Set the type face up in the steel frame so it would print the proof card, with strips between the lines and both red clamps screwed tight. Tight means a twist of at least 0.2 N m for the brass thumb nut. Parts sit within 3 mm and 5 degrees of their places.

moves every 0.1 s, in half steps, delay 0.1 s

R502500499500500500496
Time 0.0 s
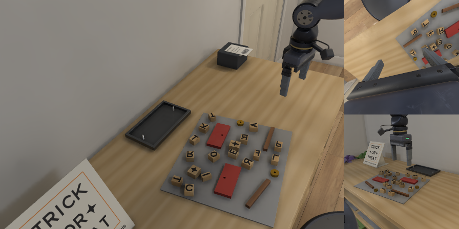C539 R584631444500600500430500429110e644530402

R491502505501500502500
R473504514501498504489
R450508525504496505500
R427512534507496508489
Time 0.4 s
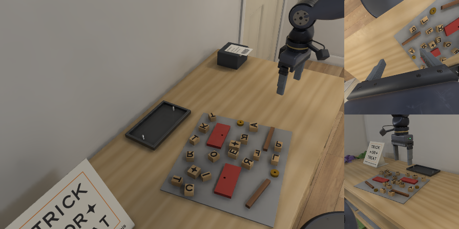C539 R580631446498600501431500428097e642530403

R413514541508496510500
R408514545506496511488
R407514548507496512500
R407516548509494512489
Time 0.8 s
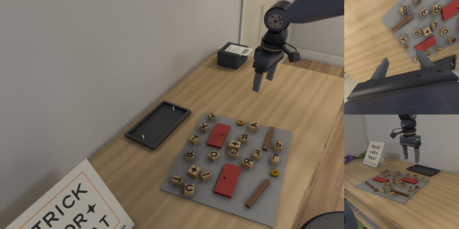C539 R560635455492600506433499426076e630536410

R408516545509494512500
R410516544509496512489
R406514546509496512500
R403514545511494511488
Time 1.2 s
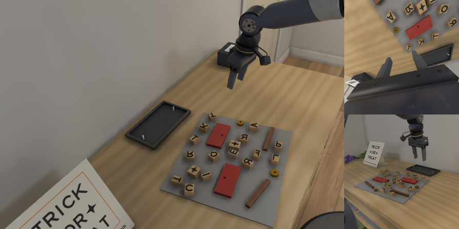C539 R537639466483598512436498423056e613548419

R403514545511494511500
R404514546509496512489
R406514546509496512500
R404514546511494511490
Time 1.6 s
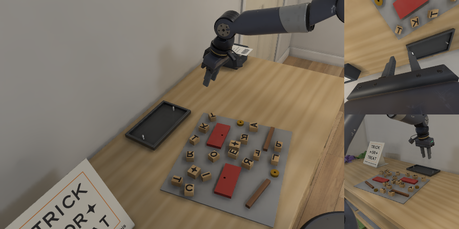C539 R515643476475595517439499421036e600563425

R410514544511494511500
R412518544509496512495
R429534537508496510500
R454552526507498506500
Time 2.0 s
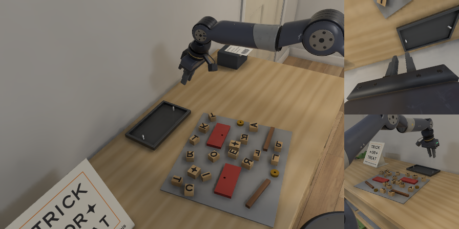C539 R496648485468592522442500418022e589586430

R474560516504500505500
R488562509
R499560503
R503560501
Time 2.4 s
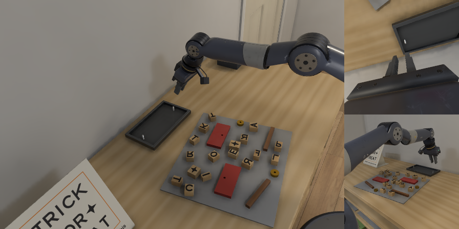C539 R492660487467591524442500418022e586596432

R503554501
R503544501
R502526499
R504510499
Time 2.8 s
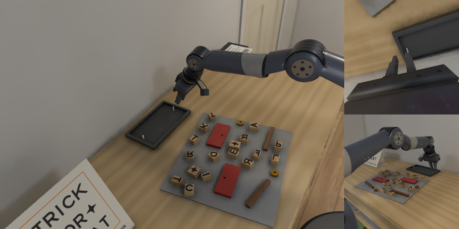C539 R492672487466591524442500418022e585602433

R504500499
hold
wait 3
R504496500
hold
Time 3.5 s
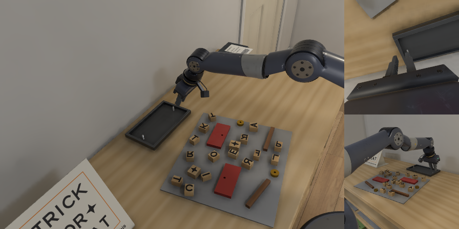C539 R492673487466591524442500418022e585602433

R504496500
hold
hold
R502500499
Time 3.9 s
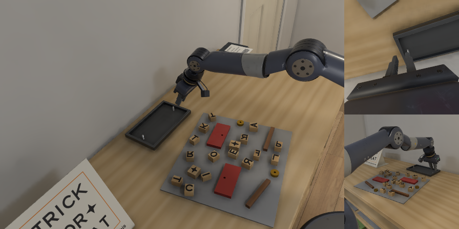C539 R493672487466591524442500418022e585601433

R505514496500498500500
R507526495
R506530498
R504528499
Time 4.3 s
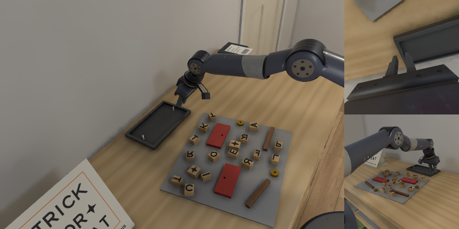C539 R493676487466591523443500418022e585602433

R502518499
hold
R502500499
R502498499499500498478
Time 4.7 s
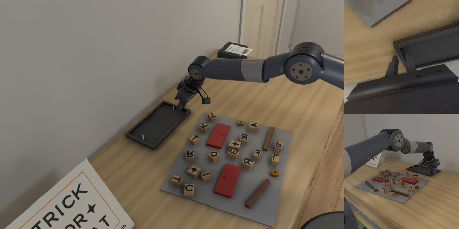C539 R493680487466591523443500418022e584604433

hold
hold
R504498499
hold
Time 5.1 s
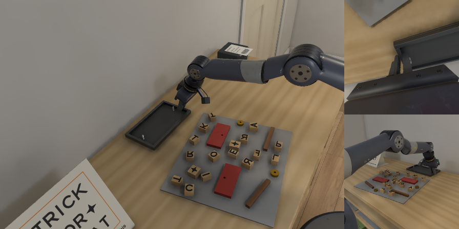C539 R493680487467592523443500418010e584605433

hold
R514498510498502501500
R525498523497504497500
R544498539496506495500
R561500554495510491500
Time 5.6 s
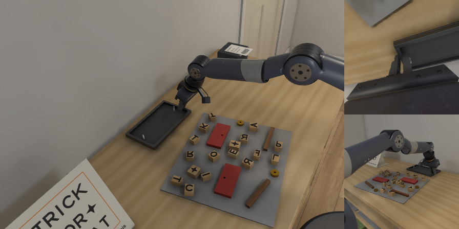C539 R494680487467592522443499418010e585605433

R569500566494512489500
R574500573497514491500
R577500576499516492500
R578500571497516493500
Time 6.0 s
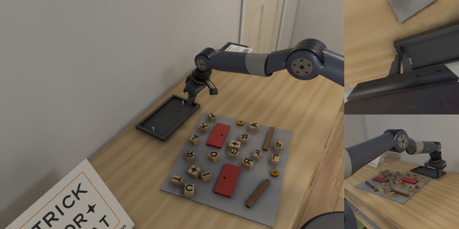C539 R505680498473594519439499421010e589604440

R580500571497516491500
R583498567495518493500
R588498563497520491500
R592498558494520489500
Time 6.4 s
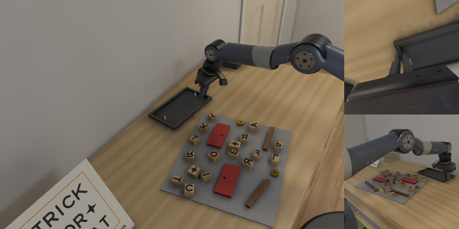C539 R521680511480596517432498426010e596602448

R594500546489524487500
R596500539486526486500
R602500528484532480500
R600500516483536483500
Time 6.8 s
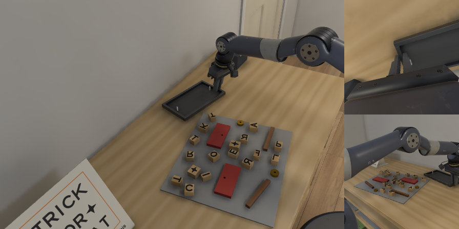C539 R536680518488599511425498434010e600602453

R600500499484538485500
R597502485487540488500
R596502473493544492500
R592500459495544493500
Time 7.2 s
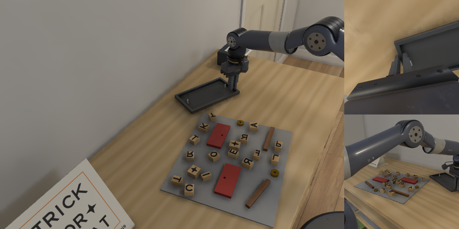C539 R553680518497600502411498454010e606593456

R583500448497542497500
R575500438497542497500
R567500432499540498500
R562498426497540497500
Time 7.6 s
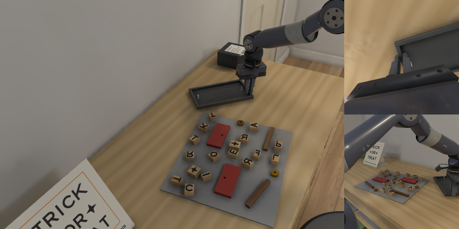C539 R568681508498600501402499482010e613575452

R554500422497536497500
R549500420497536499500
R544500417497532499500
R543498414496532500500
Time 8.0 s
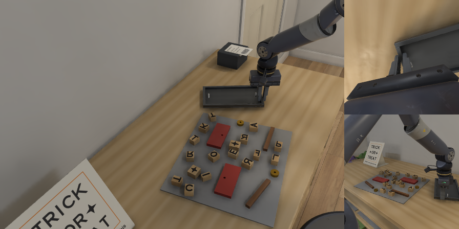C539 R579681491499600502401499513010e618560443

R539498415496530500500
R536498418497526499500
R532498426497520497500
R526498439497516499500
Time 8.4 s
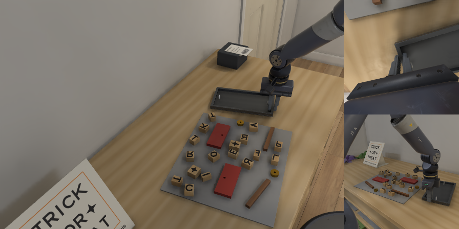C539 R585681476500600501405500532010e619555437

R522498456498510501500
R516498473498504501500
R510498486497502499500
R507498495
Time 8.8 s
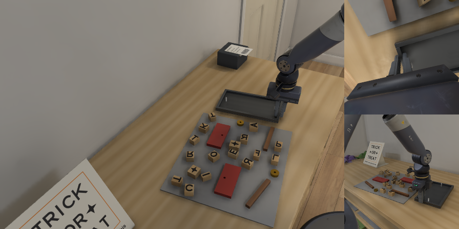C539 R588681468499600501409499540010e620551434

R506498498
hold
hold
R504498499497500499515
R504498499497500499510
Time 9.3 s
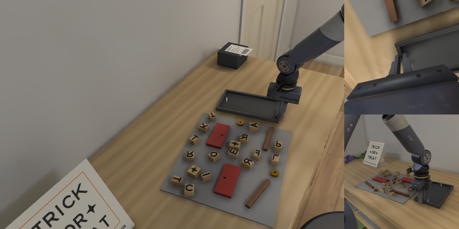C539 R588681468500600501409499541010e620551434

hold
hold
R501488497
R501470497
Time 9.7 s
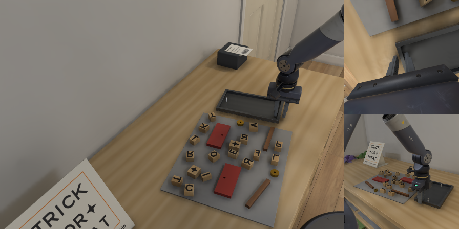C539 R588681468500600500409500541020e620552434

R488454492500500500505
R465446485
R440454476500500500511
R420478468
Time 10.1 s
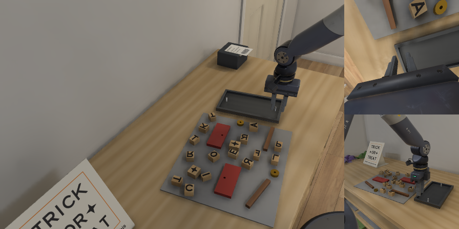C539 R582671466500600500409500541029e622547429

R405494463500502500508
R405500463
R403498464500500500507
R404498465
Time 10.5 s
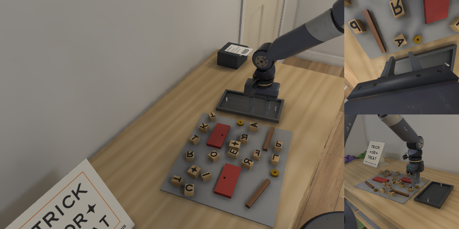C539 R559669457501600500409501541047e610552423

R406500465499500503507
R405500463499502503500
R408500464501502502506
R413502466
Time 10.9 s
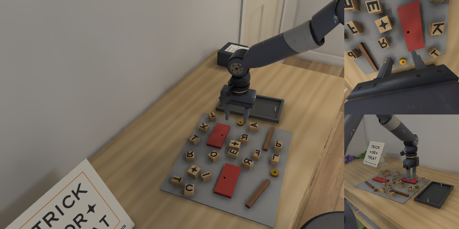C539 R540669450501600500409500542058e602558420

R433506474
R457512482
R479512491
R494506496
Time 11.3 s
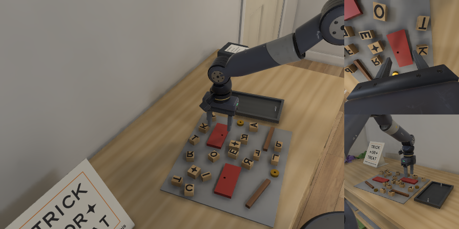C539 R527672444500600500409500542060e593566417

R500502500498500501506
hold
R504498500
R504496499501500502497
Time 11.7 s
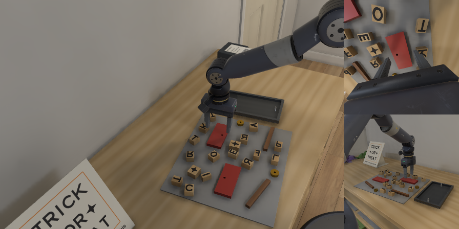C539 R526672444500600500409501542066e592568417

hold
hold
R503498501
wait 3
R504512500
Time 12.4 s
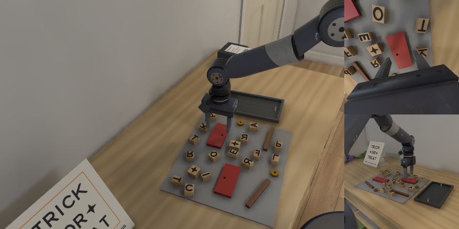C539 R526672444500600500409500542063e593568417

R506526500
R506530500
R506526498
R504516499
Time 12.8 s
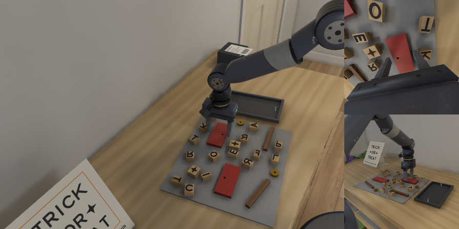C539 R527678444500600500409500542063e591570418

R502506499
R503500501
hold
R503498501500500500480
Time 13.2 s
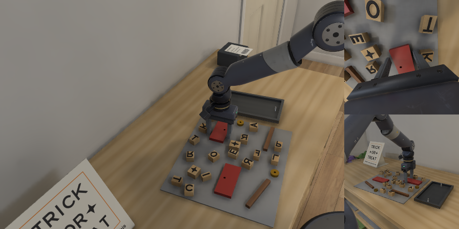C539 R527680444500600500409500542063e591571418

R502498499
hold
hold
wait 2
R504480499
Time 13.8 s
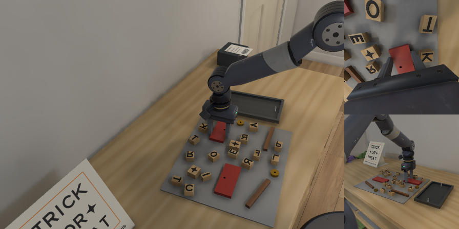C539 R527680444500600500409500542052e591571418

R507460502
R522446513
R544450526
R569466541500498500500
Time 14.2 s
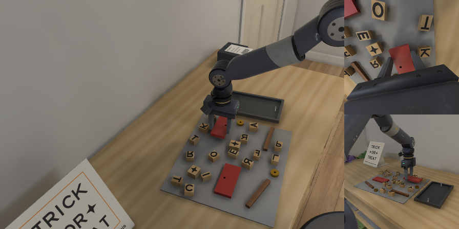C539 R530672446500600500409500542052e596564418

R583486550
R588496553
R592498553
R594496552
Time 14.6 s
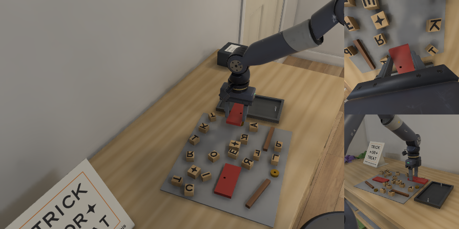C539 R545669455499600499409500541052e603558423

R592496551
R590496552
R590498554502498499500
R587500549
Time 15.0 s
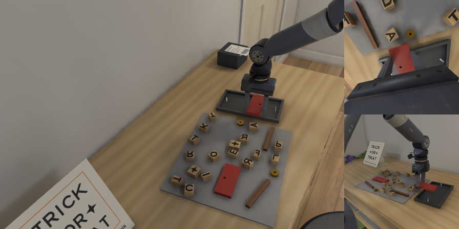C539 R568669469499600500409500541052e616551430

R576500542
R556504530
R534510517
R516512509
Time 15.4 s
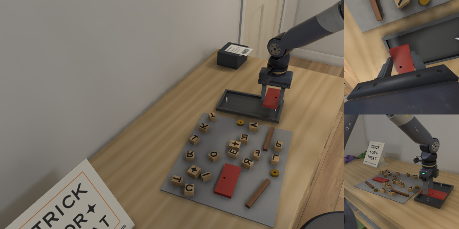C539 R581670476499600500409500540052e622550433

R505510502
R502506499
R501504497
R501504497
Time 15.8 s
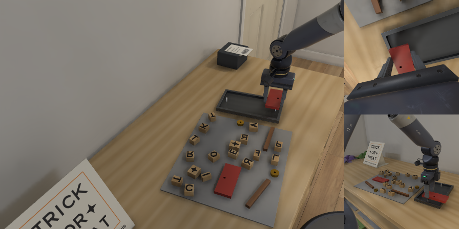C539 R583672478500600500409500541052e622551435

hold
hold
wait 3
R500498500
hold
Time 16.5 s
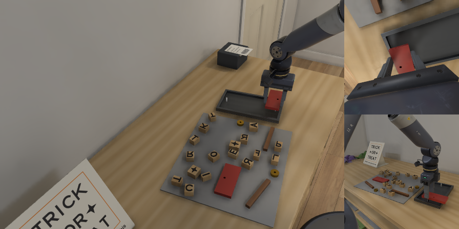C539 R583673477500600500409500541052e621552435

hold
hold
R502498499498500501500
R503498501496500501500
hold
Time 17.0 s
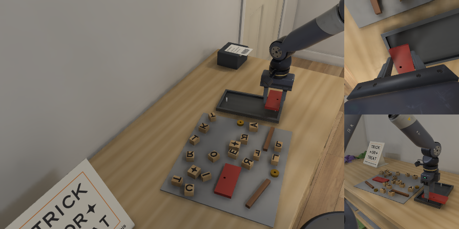C539 R583673477500600499409500541052e621552435

hold
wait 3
R502500499502500499500
R503504501
R503506501502500499500
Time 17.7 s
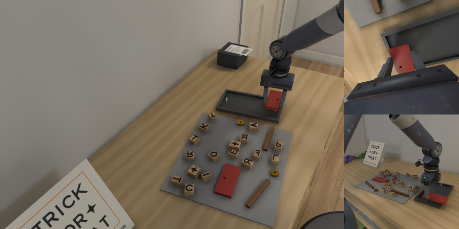C539 R583674478499600499409500541052e621552436

R502504499
R502504499
R502506499
hold
hold
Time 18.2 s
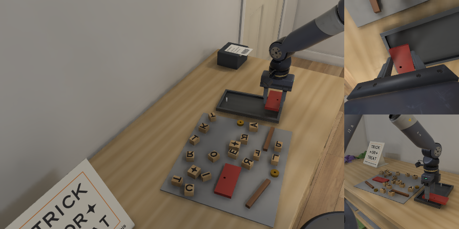C539 R583674478500600499409500541052e621553436

hold
R502500499
R502496499
R503492501
R503490501
R503492501
hold
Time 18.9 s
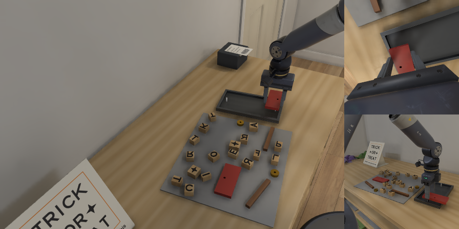C539 R584674478500600499409500541052e621552436

hold
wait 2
R503500501502500499500
R503502501504498499500
R502504499
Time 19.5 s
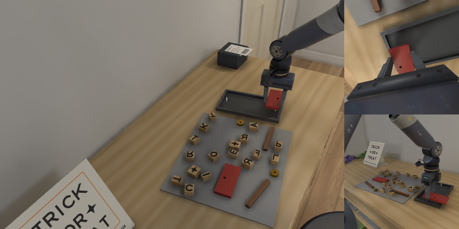C539 R584674479500600500409500540052e621552436

R502504499
R502504499
R502506499
R502508499
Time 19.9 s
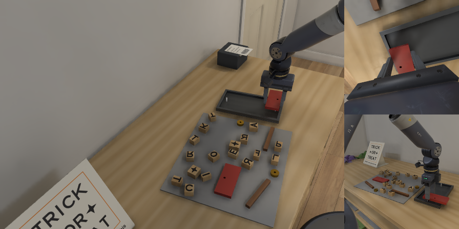C539 R584674479501600500408500540052e621553436

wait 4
R502504499
R502500499
R503496501
R505492502
hold
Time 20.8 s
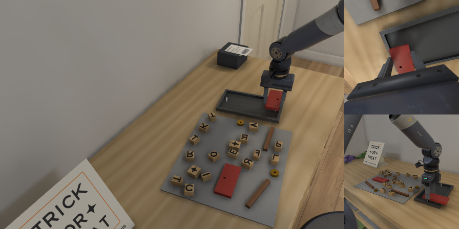C539 R584674479500600501408500540052e621553436

R503494501
hold
hold
hold
R501498502496502501500
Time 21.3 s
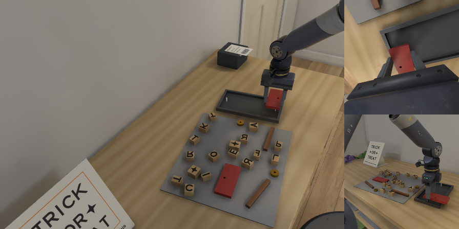C539 R584674479500600501408500540052e621552436

R501500502493502505500
R501502502
R502504499498500501500
R502504499
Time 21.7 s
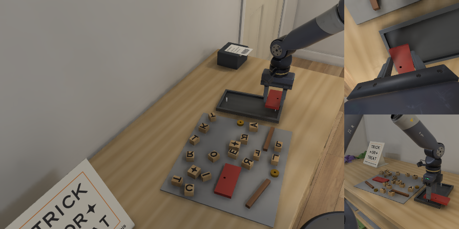C539 R584674480498600497409500541052e622553437

R502504499
R502506499
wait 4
R502502499
R502498499
R504494499
R506490498
